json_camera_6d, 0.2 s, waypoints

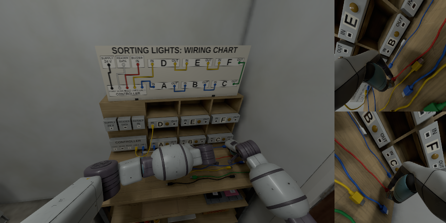R 449 286 829, 44 68 59, -21 -56 80, 0, tips 21 43 153, 25 71 155, 9 55 84. L 94 306 794, -47 73 50, 2 57 -82, 0, tips 19 -43 154, 25 -68 155, 9 -55 79. Base. Head 0 29. Camera 695, 0 -88 -48
{"right": {"position": [0.449, 0.286, 0.829], "rotation": [-0.872, 0.478, 0.104, -0.211, -0.559, 0.802], "gripper": 0.000, "thumb": [0.021, 0.043, 0.153], "index": [0.025, 0.071, 0.155], "middle": [0.009, 0.055, 0.084]}, "left": {"position": [0.094, 0.306, 0.794], "rotation": [0.883, 0.373, 0.287, 0.025, 0.572, -0.820], "gripper": 0.000, "thumb": [0.019, -0.043, 0.154], "index": [0.025, -0.068, 0.155], "middle": [0.009, -0.055, 0.079]}, "base": [0.000, 0.000, 0.000], "head": [-0.001, 0.501]}

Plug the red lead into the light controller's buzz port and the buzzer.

{"right": {"position": [0.436, 0.281, 0.817], "rotation": [-0.872, 0.479, 0.104, -0.210, -0.557, 0.803], "gripper": 0.000, "thumb": [0.022, 0.048, 0.152], "index": [0.025, 0.066, 0.154], "middle": [0.009, 0.055, 0.084]}, "left": {"position": [0.084, 0.300, 0.783], "rotation": [0.884, 0.387, 0.261, -0.006, 0.569, -0.823], "gripper": 0.000, "thumb": [0.022, -0.054, 0.151], "index": [0.026, -0.059, 0.152], "middle": [0.009, -0.055, 0.080]}, "base": [0.000, 0.000, 0.000], "head": [-0.001, 0.501]}
